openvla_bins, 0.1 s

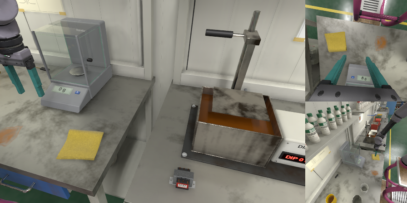R -386 -33 612, -1 80 60, -98 -14 17, 62. Camera 556, 0 -79 -61

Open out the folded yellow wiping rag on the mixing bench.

138 143 129 128 125 126 178
